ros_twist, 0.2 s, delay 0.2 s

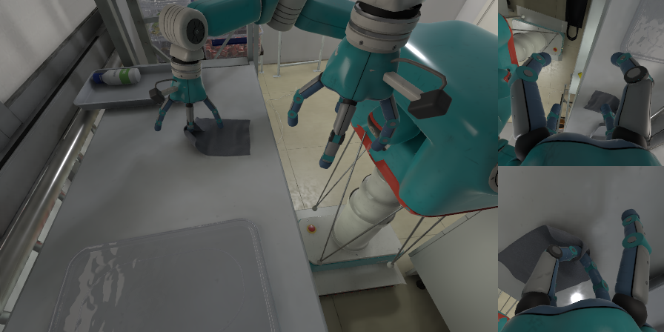R 622 -49 956, 15 15 -98, 14 -98 -13, 0, tips 0 -8 121, 75 0 122, 0 4 119, -75 0 122. L 373 170 1100, 5 -3 -100, 49 87 0, 108, tips 0 61 123, 61 0 123, 0 -61 123, -61 0 123. Camera 523 410 1328, -6 -64 -77, -99 12 -2

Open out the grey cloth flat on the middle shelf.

right_twist: {linear: {x: 0.000, y: 0.000, z: 0.000}, angular: {x: 0.00, y: 0.00, z: 0.00}}
right_gripper: {position: 0.000}
right_thumb: {thumb_x: 0.000, thumb_y: 0.000, thumb_z: 0.000}
right_index: {index_x: 0.000, index_y: 0.000, index_z: 0.000}
right_middle: {middle_x: 0.000, middle_y: 0.000, middle_z: 0.000}
right_ring: {ring_x: 0.000, ring_y: 0.000, ring_z: 0.000}
left_twist: {linear: {x: 0.029, y: -0.076, z: -0.042}, angular: {x: -0.05, y: -0.12, z: 0.03}}
left_gripper: {position: 0.083}
left_thumb: {thumb_x: 0.000, thumb_y: -0.020, thumb_z: 0.001}
left_index: {index_x: -0.032, index_y: 0.000, index_z: 0.000}
left_middle: {middle_x: 0.000, middle_y: 0.032, middle_z: 0.000}
left_ring: {ring_x: 0.032, ring_y: 0.000, ring_z: 0.000}
